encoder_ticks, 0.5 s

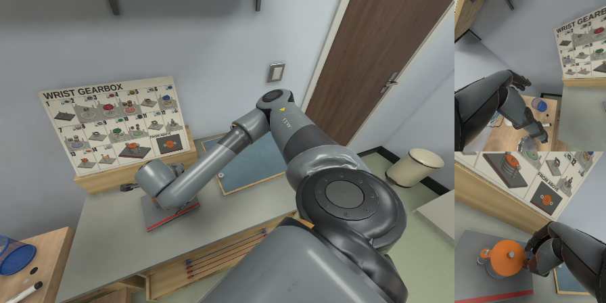R joints 74 55 -92 130 43 -96 131, 488 -99 94, 0 0 -100, 82 -57 0, 16, tips 16 30 123, 25 61 124, 6 64 125, -13 42 56. L joints 90 87 -48 111 -96 103 -115, 480 219 432, 0 0 -100, -92 -40 0, 96, tips 17 13 122, 29 -106 123, 6 -107 125, -18 -107 121. Torso joints 718. Base. Head -38 45. Camera 114 -49 596, 55 -44 -71, -62 -78 0
2889,2678,997,3531,2536,960,3540,16,16,30,123,25,61,124,6,64,125,-13,42,56,3074,3036,1504,3306,952,3224,735,96,17,13,122,29,-106,123,6,-107,125,-18,-107,121,718,0,0,2048,1611,2560

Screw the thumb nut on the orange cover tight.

2901,2575,1049,3427,2739,804,3819,1,21,61,110,24,48,118,6,47,117,-13,43,56,3073,3036,1504,3310,952,3223,739,96,17,13,122,29,-106,123,6,-107,125,-18,-107,121,720,0,0,2048,1611,2560
